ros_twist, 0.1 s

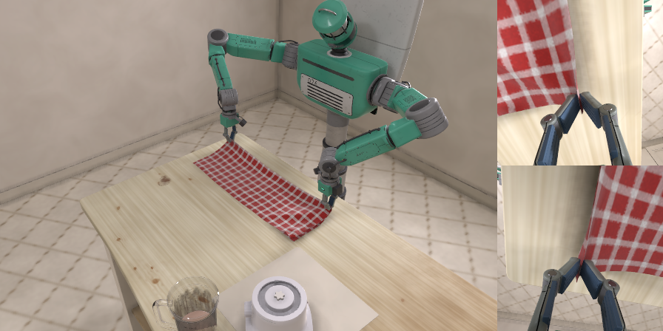R 414 -288 964, 1 -1 -100, 100 0 1, 3. L 412 332 962, -10 0 -100, -100 0 10, 3. Base. Camera 1409 1129 2040, -50 -64 -58, -78 62 -2

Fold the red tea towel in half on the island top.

right_twist: {linear: {x: -0.076, y: -0.005, z: -0.079}, angular: {x: 0.00, y: 0.00, z: 0.00}}
right_gripper: {position: 0.000}
left_twist: {linear: {x: -0.085, y: 0.002, z: -0.076}, angular: {x: -0.01, y: 0.11, z: -0.01}}
left_gripper: {position: 0.000}
cmd_vel: {linear: {x: 0.000, y: 0.000}, angular: {z: 0.00}}
